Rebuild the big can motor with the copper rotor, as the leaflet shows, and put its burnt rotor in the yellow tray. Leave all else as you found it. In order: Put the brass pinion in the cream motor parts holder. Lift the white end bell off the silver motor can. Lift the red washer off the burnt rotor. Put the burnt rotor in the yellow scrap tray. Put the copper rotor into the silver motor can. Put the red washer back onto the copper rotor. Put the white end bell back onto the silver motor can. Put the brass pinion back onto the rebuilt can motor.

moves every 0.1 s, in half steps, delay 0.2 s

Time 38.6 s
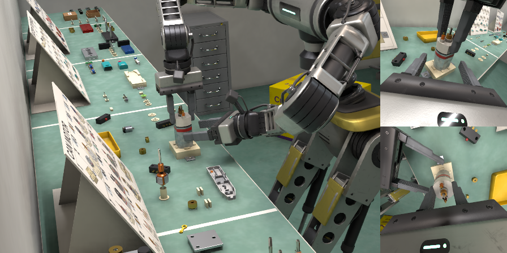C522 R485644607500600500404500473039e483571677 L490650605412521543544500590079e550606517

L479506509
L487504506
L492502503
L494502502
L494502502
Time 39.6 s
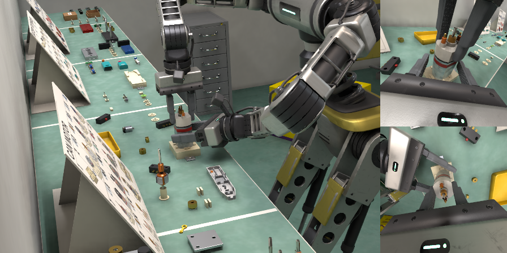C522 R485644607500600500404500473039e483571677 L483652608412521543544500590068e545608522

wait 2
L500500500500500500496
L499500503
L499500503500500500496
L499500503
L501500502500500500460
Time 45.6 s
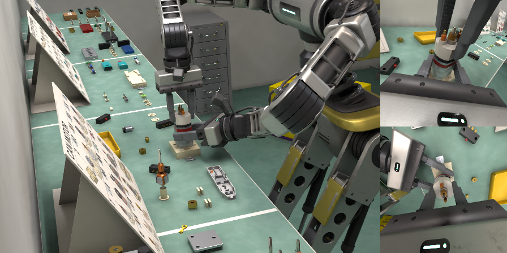C522 R485643607500600500404500473039e483571677 L483652609412521543544500590049e544608522

R500504500
R500504500
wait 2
L503504501500500500514
L503504501500500500511
hold
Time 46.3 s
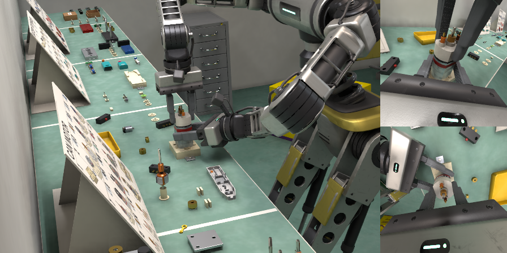C522 R485644607500600500404500473039e483571677 L483652609412521543544500590050e544608522

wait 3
L498498501
hold
L500496500501500502500
L499494498503500505500
L499492498504500509500
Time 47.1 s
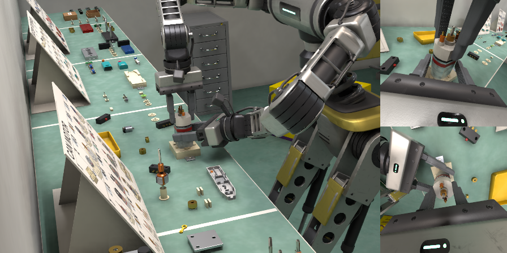C522 R485644607500600500404500473039e483571677 L483653609412520543544500590060e544608522

L502488499506500513500
L502488499506500513500
L499488498506500513500
L500490500507500510500
L500490500505500508500
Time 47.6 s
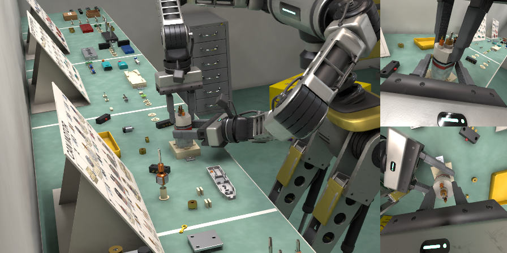C522 R485644607500600500404500473039e483571677 L483650609411510544544500590060e546611522

L500492500
L500496500501500502500
hold
hold
L501500497500500500503
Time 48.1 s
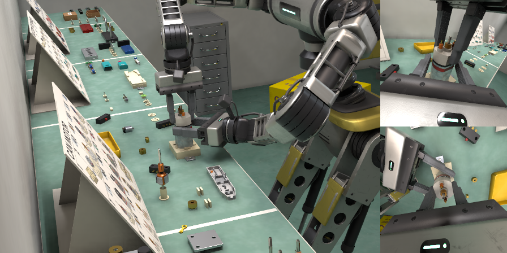C522 R485644607500600500404500473039e483571677 L483648609410504544544500590060e547612522

hold
L500500500500500500495
L500500500500500500492
hold
L499500498500500500460
L499500498500500500460
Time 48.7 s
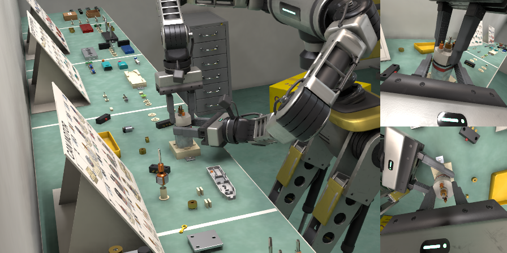C522 R485644607500600500404500473039e483571677 L483648608410504544544500590055e547612522

L499500498500500500490
L499500498500500500490
L499500498500500500490
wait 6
L499502498
hold
hold
L499504498
hold
hold
R500502500
R500500500
R500498500
R500496500
R500492500
R500490500
R500490500 L499504498
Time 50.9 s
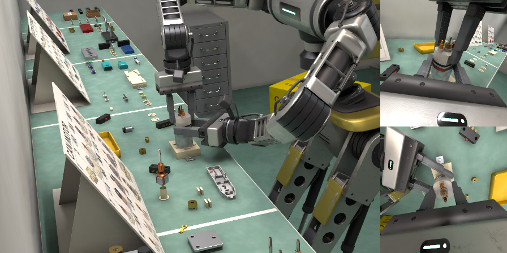C522 R485644607500600500404500473039e483571677 L483648608410503544544500590049e548612522

R500490500
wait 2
R500490500
L502508499
hold
R500490500
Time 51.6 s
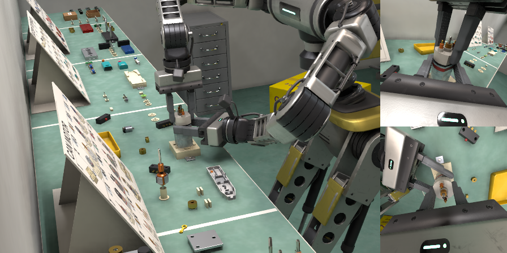C522 R485643607500600500404500473039e483571677 L483647608411503545545500590049e548612522

L502512499
R500488500
hold
L503514501e493500504
R500492500
hold
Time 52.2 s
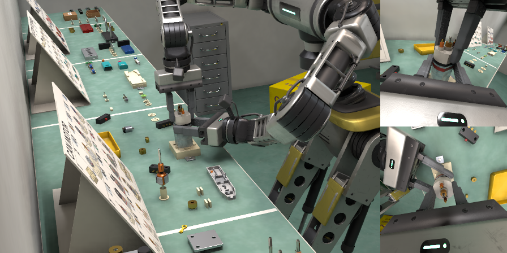C522 R485643607500600500404500472039e483571677 L483647608410502545545500590049e548612522

hold
hold
hold
hold
R500504500
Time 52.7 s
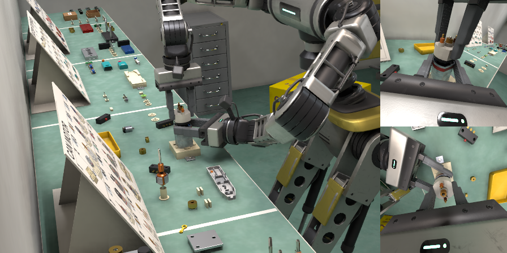C522 R485641607500600500404500473039e483570677 L483648608410502544544500590049e547612522

hold
hold
R500500500
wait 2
R500498500 L500508500
R500494500
R500492500 L500506500
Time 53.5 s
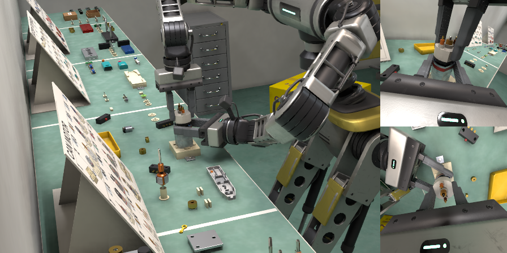C522 R485642607500600500404500473039e483571677 L483648608410502544544500590049e547612522

R500492500 L500504500
R500494500
R500492500
R500492500
R500494500
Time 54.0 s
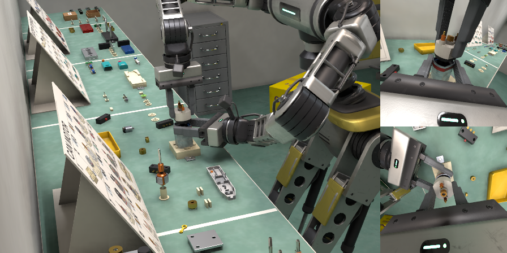C522 R485640607500600500404500473039e483570678 L483648608410503544544500590049e547612522

R501494502
R499494503
hold
R500498500
hold
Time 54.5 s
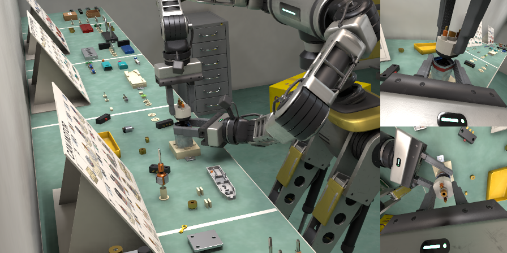C522 R485638608500600500404500473039e483569678 L483648608410503544544500590049e547612522

hold
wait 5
R499496498
R499494498
R500492500
R502492499
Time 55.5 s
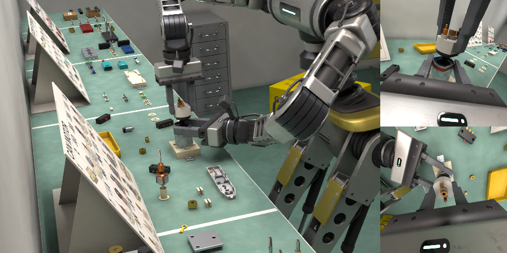C522 R485638607500600500404500473039e483568678 L483648608410503544544500590049e547612522

R500490500
R499490498
R499490498
R500492500
R498492501e503488501
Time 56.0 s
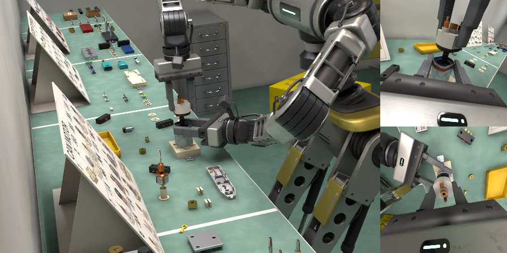C522 R485635607500600500404500473039e484567678 L483648608410503544544500590049e547612522

R498494501
hold
hold
R500492500
R500484500
R499472503
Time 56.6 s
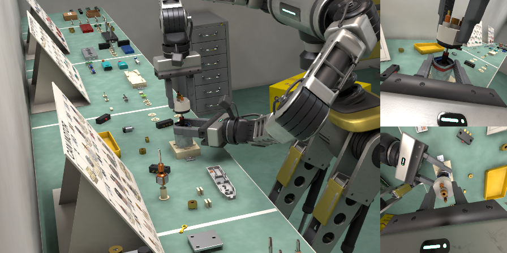C522 R485634607500600500404500473039e484566678 L483648608410503544544500590049e547612522

R497464507
R492466524
R486474548
R478486565
R475496574
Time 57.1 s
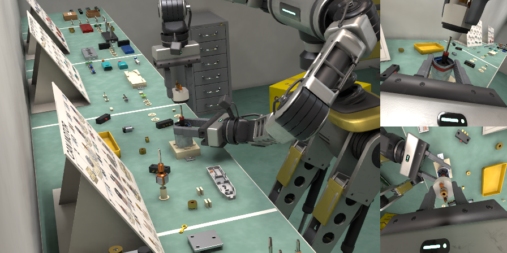C522 R485626610500600500404500473039e485562681 L483648608410503544544500590049e547612522

R475504579
R478506579
R480520575
R481536565e514516558
R485558546
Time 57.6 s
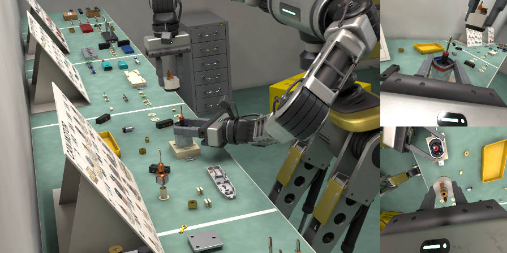C522 R478625629500600500404500473039e487563701 L483648608410503544544500590049e547612522

R490572525
R494580513
R497580507
R499580503
R503574501
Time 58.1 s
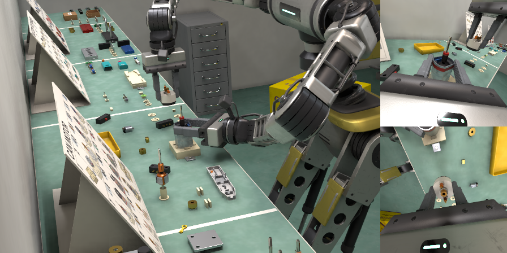C522 R475641640500600500404500472039e488571709 L483648608410503544544500590049e547612522

R500558500e495522492
R499540498
R499528498
R499520498
R496512498
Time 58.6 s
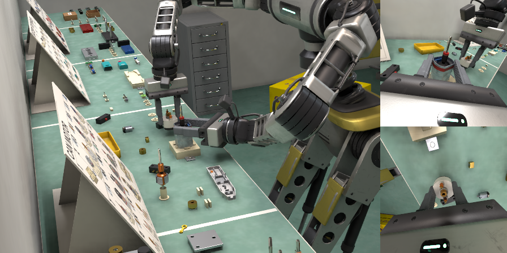C522 R475658641500600500404500473039e486579707 L483648608410503544544500590049e547611522

R499508498
R500504500
R500502500
hold
hold
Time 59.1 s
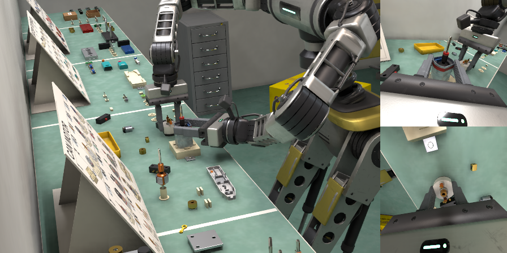C522 R475662640500600500404500473039e486581706 L483648608410503544544500590049e547612522

R500502500
hold
R497502499
R497502499
hold
R500502500
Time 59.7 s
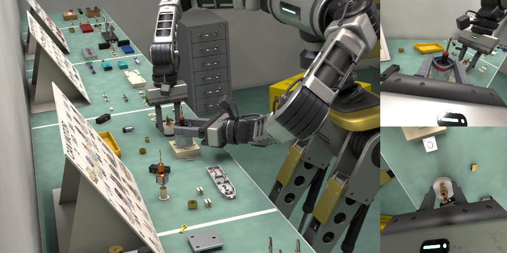C522 R474662640500600500404500473039e486581706 L483648608410503544544500590049e547612522

hold
hold
R500502500500500500515
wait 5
R500492500
R500482500
R502468499
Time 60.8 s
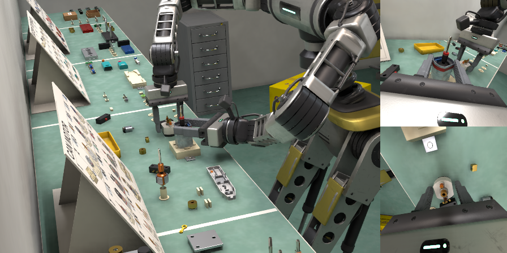C522 R474663640500600500404500473054e486581706 L483648608410503544544500590049e547612522

R502456499
R498444501
R497436502500500500503
R498426501
R501420497500500500485e508458504
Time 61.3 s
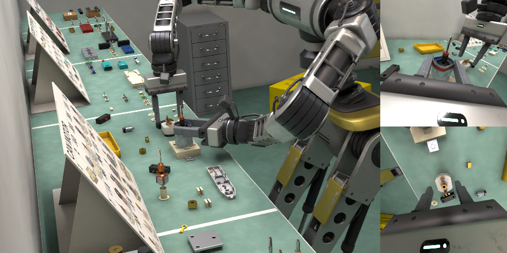C522 R475653640500600500404500473054e487576708 L483648608410503544544500590049e547612522

R504420488
R508426476502500499480
R515444454
R523462432500500500489
R527480420
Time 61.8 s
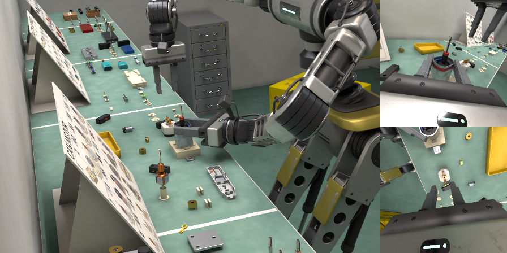C522 R475632638500600500404500473032e488567708 L483648608410503544544500590049e547612522

R526492419e489486421
R529498416
R528502419
R523522437
R515544457499500498503
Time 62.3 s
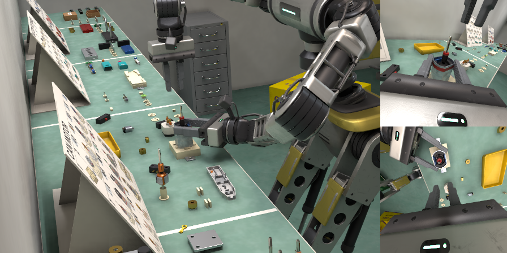C522 R482627620500600500404500473021e485562689 L483648608410503544544500590049e547612522

R503546476
R496538491500500500496
R497528499
R498518501
R498512501
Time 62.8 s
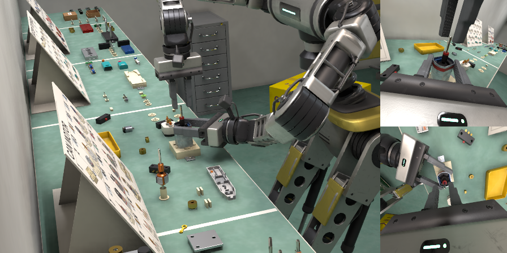C522 R486635607500600500404500473020e484567678 L483648608410503544544500590049e547612522

R497508502
hold
R498504501
hold
hold
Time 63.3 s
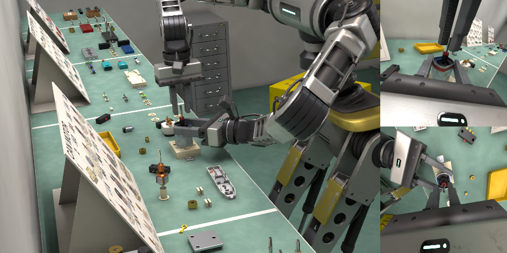C522 R485638607500600500404500473020e483569678 L483648608410503544544500590049e547612522

hold
R500504500500500500503
R500508500500500500497
R501512502
R500512500
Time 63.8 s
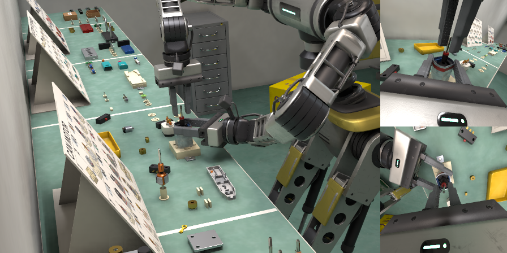C522 R485639607500600500404500473023e483569678 L483648608410503544544500590049e547612522

R500510500
R500508500
R500506500
hold
hold
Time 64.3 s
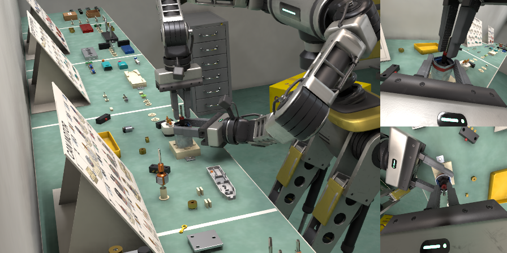C522 R485642607500600500404500473017e483570677 L483648608410503544544500590049e547612522

hold
R499502498
hold
hold
R498500501500500500483
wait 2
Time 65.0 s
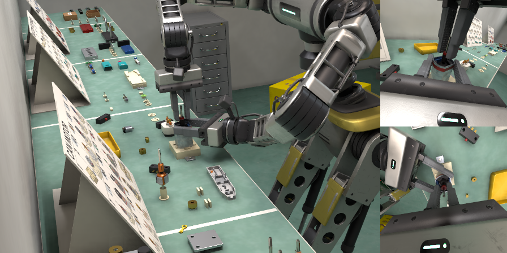C522 R485642607500600500404500473017e483571677 L483648608410503544544500590049e547612522

hold
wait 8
R500498500
R499496498
R499494498
R500492500
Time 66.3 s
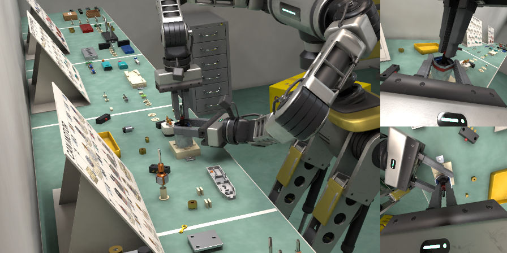C522 R485642607500600500404500473011e483571677 L483648608410503544544500590049e547612522

R500494500
R500496500
hold
hold
hold
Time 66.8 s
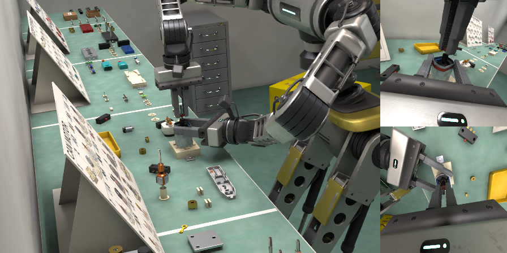C522 R485640607500600500404500473011e483570677 L483648608410503544544500590049e547612522

R500494500
R500488500
R499478498
R499472498
R499464498
R501456502 L500504500499500498514
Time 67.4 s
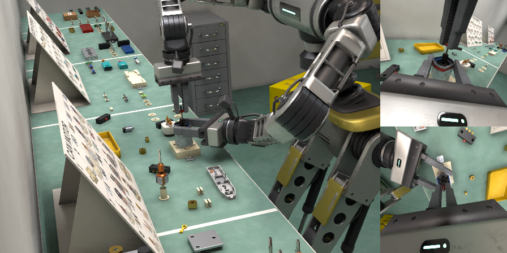C522 R485637607500600500404500473011e483569678 L483648608410503544544500590049e547612522

R502450506e507468510 L500502500499500498509
R503446515
R501454538
R497470564
R493488581
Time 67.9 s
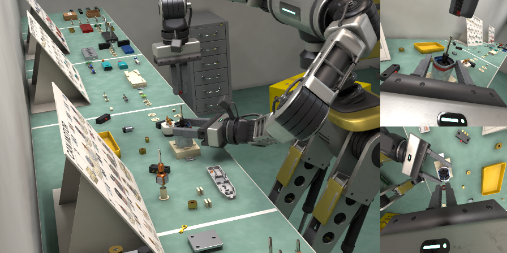C522 R485624609500600500404500473011e485562680 L483648608410504544544500590058e547612522

R493500584
R492504582 L500494500
R491502580 L500488500
R489498581 L500486500
R490494583e532504577 L497486499
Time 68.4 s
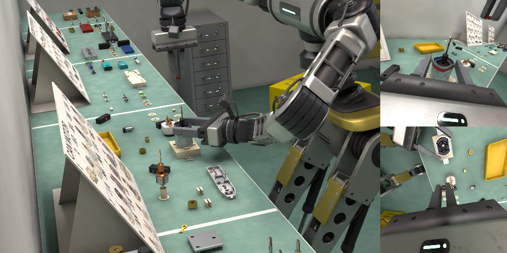C522 R483622631500600500404500473011e487561701 L483647608410504544544500590058e547611522

R493494581 L497488499
R497494579 L499488498
R495498573 L499490498
R494502564 L499494498500500500482
R493502548 L500496500
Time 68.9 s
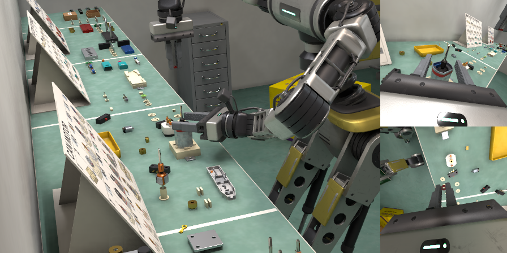C522 R481621652500600500404500473011e495564721 L483643608410504544544500590058e547610521

R495500532 L501498502500500500474
R497498521
R498498516
R498500508
hold
